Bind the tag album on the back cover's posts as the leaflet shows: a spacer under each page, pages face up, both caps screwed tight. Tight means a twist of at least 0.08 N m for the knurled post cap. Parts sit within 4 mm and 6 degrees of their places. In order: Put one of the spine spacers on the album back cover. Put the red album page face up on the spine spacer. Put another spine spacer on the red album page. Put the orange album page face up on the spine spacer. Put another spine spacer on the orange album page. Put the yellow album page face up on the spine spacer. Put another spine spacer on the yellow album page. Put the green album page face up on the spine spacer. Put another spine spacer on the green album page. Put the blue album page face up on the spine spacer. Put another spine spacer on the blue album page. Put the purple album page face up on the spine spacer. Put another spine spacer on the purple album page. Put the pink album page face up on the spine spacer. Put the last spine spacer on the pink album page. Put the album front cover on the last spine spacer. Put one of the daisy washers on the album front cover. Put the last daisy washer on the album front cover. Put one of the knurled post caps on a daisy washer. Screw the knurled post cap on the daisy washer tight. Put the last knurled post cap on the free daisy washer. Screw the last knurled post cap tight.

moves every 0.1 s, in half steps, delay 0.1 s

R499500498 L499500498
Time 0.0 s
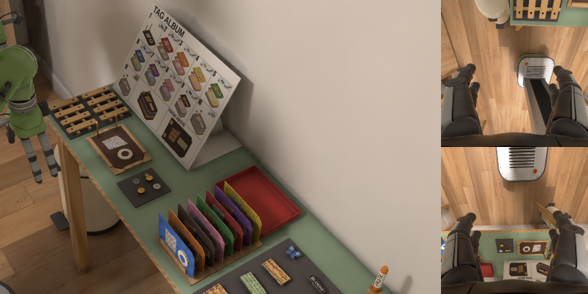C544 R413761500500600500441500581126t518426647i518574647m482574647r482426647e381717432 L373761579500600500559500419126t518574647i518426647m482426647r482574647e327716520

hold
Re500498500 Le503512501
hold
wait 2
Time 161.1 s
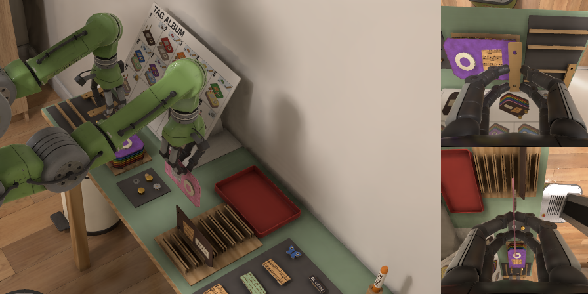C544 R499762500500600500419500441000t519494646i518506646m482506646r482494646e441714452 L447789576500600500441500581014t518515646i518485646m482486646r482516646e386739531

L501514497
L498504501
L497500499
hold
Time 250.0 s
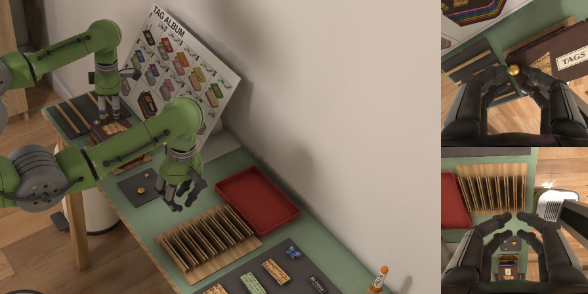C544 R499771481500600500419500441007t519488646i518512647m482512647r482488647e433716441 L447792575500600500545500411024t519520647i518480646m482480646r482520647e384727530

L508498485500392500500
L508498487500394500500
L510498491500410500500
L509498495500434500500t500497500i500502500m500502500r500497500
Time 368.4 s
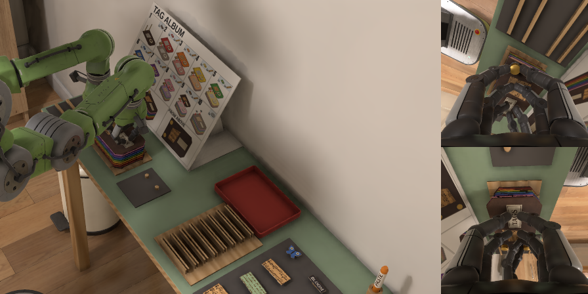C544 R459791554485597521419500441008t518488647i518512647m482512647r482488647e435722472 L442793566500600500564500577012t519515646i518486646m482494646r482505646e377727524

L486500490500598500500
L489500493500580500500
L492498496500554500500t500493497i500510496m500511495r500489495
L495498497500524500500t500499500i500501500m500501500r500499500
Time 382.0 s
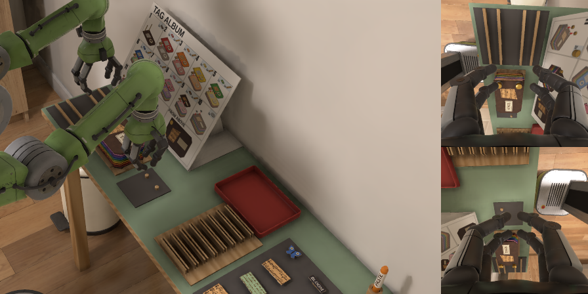C544 R477772510500600501419500441009t518488647i518512647m482512647r482488647e430719450 L437776591500600500578500563060t519538646i518462647m482462647r482538647e383720536

hold
hold
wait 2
R499498498
R501498496
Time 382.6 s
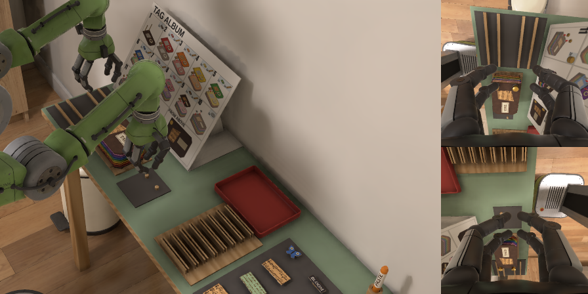C544 R478772510500600500419500441009t518488647i518512647m482512647r482488647e430718450 L437776591500600500577500563060t519538646i518462647m482462647r482538647e383720536

hold
hold
hold
hold
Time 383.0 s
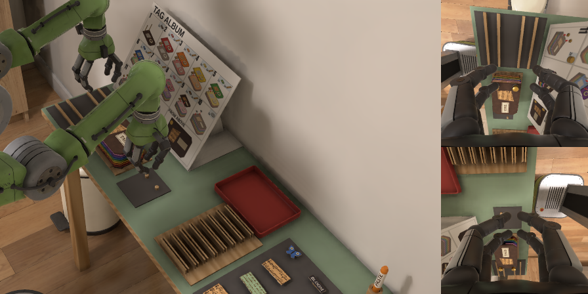C544 R478772510500600500419500441009t518488647i518512647m482512647r482488647e430718450 L437776591500600500577500563060t519538646i518462647m482462647r482538647e383720536

hold
hold
hold
hold
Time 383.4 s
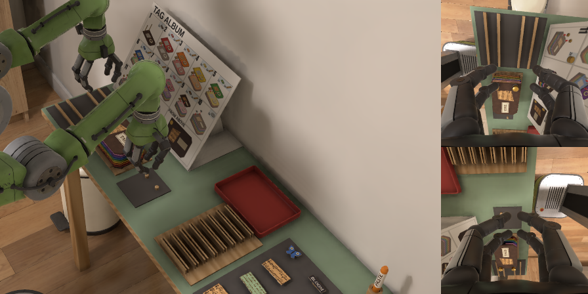C544 R478772510500600500419500441009t518488647i518512647m482512647r482488647e430718450 L437776591500600500577500563060t519538646i518462647m482462647r482538647e383720536

hold
hold
hold
hold
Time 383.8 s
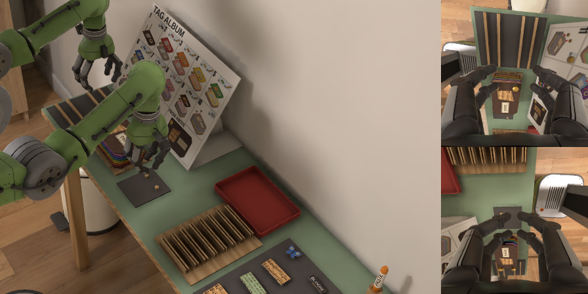C544 R478772510500600500419500441009t518488647i518512647m482512647r482488647e430718450 L437776591500600500577500563060t519538646i518462647m482462647r482538647e383720536

done
